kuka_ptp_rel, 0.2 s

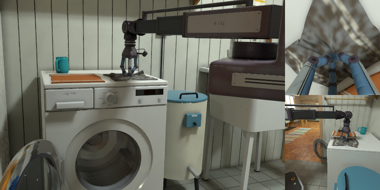R joints 32 162 162 0 -90 -90, 696 -407 867, 1 0 -100, 53 85 0, 2, tips 0 -4 144, 7 3 142, -13 8 146. Torso joints 633. Camera -2 979 1052, 40 -90 -19, -91 -41 3

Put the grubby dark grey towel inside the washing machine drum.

PTP_REL {A1 0.27, A2 -0.6, A3 -0.6, A4 0.75, A5 0.53, A6 -0.02}
GRIP(17.5)
